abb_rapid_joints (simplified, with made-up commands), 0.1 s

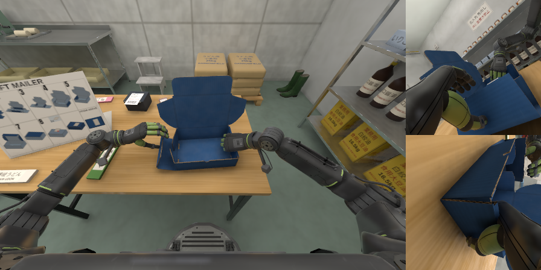R joints 38 47 -51 114 58 -53 -57, 482 -130 20, 61 -5 -79, -7 99 -11, 6, tips 13 37 123, 21 58 124, 4 58 124, -13 59 121, -28 59 109. L joints 21 49 -24 90 139 -62 -85, 451 175 96, 16 -76 -63, -14 62 -78, 62, tips 15 -7 124, 21 -86 125, 4 -84 125, -13 -84 122, -27 -87 109. Torso joints 352. Base. Head 0 49. Camera 97 2 538, 66 0 -75, 0 -100 0
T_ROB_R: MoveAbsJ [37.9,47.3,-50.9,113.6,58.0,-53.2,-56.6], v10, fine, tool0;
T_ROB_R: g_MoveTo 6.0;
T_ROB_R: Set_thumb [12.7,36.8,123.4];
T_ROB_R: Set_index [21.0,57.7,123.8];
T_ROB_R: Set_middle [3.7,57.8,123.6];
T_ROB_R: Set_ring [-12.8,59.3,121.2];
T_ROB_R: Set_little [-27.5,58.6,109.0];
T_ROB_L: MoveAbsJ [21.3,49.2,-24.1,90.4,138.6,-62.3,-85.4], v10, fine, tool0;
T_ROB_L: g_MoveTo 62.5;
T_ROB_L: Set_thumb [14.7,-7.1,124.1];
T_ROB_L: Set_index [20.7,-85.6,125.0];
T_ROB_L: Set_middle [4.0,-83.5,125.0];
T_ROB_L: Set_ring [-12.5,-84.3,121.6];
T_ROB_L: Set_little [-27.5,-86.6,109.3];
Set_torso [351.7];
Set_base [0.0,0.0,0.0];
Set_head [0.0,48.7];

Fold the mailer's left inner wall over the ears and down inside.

T_ROB_R: MoveAbsJ [37.4,47.2,-51.2,113.0,57.7,-52.5,-57.4], v50, fine, tool0;
T_ROB_R: g_MoveTo 0.0;
T_ROB_R: Set_thumb [11.9,44.2,121.2];
T_ROB_R: Set_index [20.8,56.5,123.7];
T_ROB_R: Set_middle [3.8,56.5,123.0];
T_ROB_R: Set_ring [-12.8,59.2,121.2];
T_ROB_R: Set_little [-27.4,58.6,109.0];
T_ROB_L: MoveAbsJ [26.4,45.5,-28.5,90.2,134.2,-62.2,-82.2], v300, fine, tool0;
T_ROB_L: g_MoveTo 62.4;
T_ROB_L: Set_thumb [15.0,-8.0,124.1];
T_ROB_L: Set_index [20.7,-85.6,126.0];
T_ROB_L: Set_middle [4.0,-85.6,125.0];
T_ROB_L: Set_ring [-12.5,-85.6,121.6];
T_ROB_L: Set_little [-27.4,-87.9,109.3];
